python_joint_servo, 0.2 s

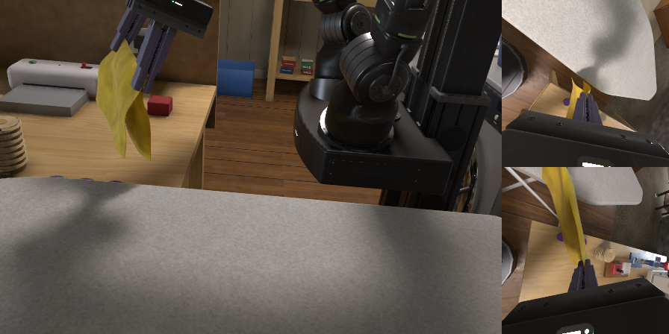R joints -31 42 24 77 -48 58 -48, 546 199 274, 45 23 -86, 78 37 50, 2. L joints 14 -11 3 112 -28 55 -68, 453 396 275, 33 17 -93, 83 41 37, 2. Torso joints 486. Camera 274 1064 509, 0 -88 -48, -100 -5 7
right.servo_j([-0.546, 0.725, 0.426, 1.348, -0.835, 1.010, -0.838])
right.gripper.move(0.002)
left.servo_j([0.251, -0.200, 0.050, 1.957, -0.492, 0.967, -1.182])
left.gripper.move(0.002)
torso.move(0.486)

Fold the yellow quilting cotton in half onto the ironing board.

right.servo_j([-0.606, 0.769, 0.432, 1.319, -0.880, 0.940, -0.834])
right.gripper.move(0.000)
left.servo_j([0.298, -0.290, 0.008, 2.010, -0.528, 0.929, -1.166])
left.gripper.move(0.000)
